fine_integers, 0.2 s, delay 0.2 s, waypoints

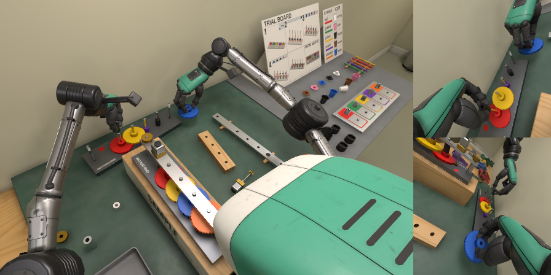R 688 -178 83, 1 5 -100, 18 98 5, 16, tips 14 33 124, 24 64 126, 6 65 125, -10 43 56, -22 42 51. L 714 69 114, 0 0 -100, -84 54 0, 8, tips 14 -33 124, 24 -55 126, 6 -57 125, -10 -43 56, -22 -41 51. Base. Camera 201 189 621, 48 -46 -75, -62 -78 8
68804,-17789,8327,2785,31264,722,1606,1430,3346,12409,2419,6371,12573,552,6533,12541,-1021,4319,5636,-2198,4157,5114,71388,6934,11417,-15062,27533,-21,844,1391,-3257,12399,2378,-5500,12551,590,-5703,12513,-1029,-4302,5621,-2173,-4146,5098,0,0,0

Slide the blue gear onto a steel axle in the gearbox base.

68799,-17797,8321,2651,31281,722,212,1541,4064,12215,2291,5979,12456,552,6203,12441,-971,4230,5762,-2137,4062,5196,71277,6872,11023,-15102,27606,-261,0,1436,-4328,12104,2235,-4837,12296,578,-5148,12258,-974,-4189,5625,-2130,-4143,5092,13,17,4
